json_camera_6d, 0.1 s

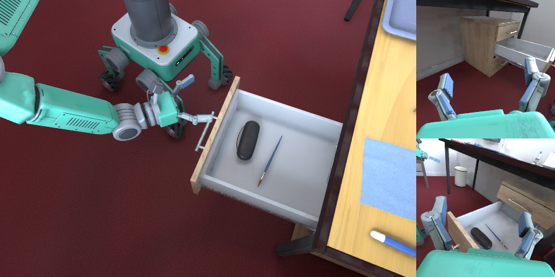R -14 -112 810, 92 -33 20, 38 83 -40, 116. L 388 -653 1106, 34 90 -26, -90 23 -37, 116. Base. Camera 1360, -2 -39 -92
{"right": {"position": [-0.014, -0.112, 0.810], "rotation": [0.040, -0.444, -0.895, 0.382, 0.834, -0.397], "gripper": 0.116}, "left": {"position": [0.388, -0.653, 1.106], "rotation": [0.273, -0.365, -0.890, -0.899, 0.234, -0.371], "gripper": 0.116}, "base": [0.000, 0.000, 0.000]}

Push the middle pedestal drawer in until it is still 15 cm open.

{"right": {"position": [-0.014, -0.113, 0.809], "rotation": [0.038, -0.446, -0.894, 0.380, 0.834, -0.400], "gripper": 0.116}, "left": {"position": [0.388, -0.654, 1.106], "rotation": [0.271, -0.367, -0.890, -0.899, 0.234, -0.370], "gripper": 0.116}, "base": [0.002, 0.000, 0.007]}
